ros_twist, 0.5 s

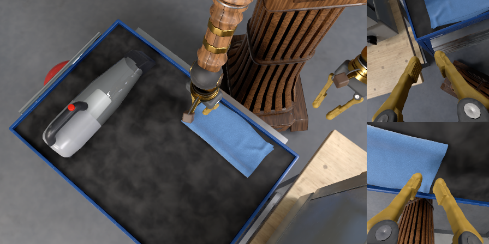R 406 -383 53, 0 0 -100, -76 -65 0, 22. L 474 -87 143, 36 -43 -83, -77 -63 0, 26. Camera 740 -462 1015, -29 2 -96, 9 100 0

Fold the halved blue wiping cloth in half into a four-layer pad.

right_twist: {linear: {x: 0.000, y: -0.001, z: -0.074}, angular: {x: 0.00, y: 0.00, z: 0.00}}
right_gripper: {position: 0.022}
left_twist: {linear: {x: 0.000, y: 0.000, z: 0.000}, angular: {x: 0.00, y: 0.00, z: 0.00}}
left_gripper: {position: 0.026}
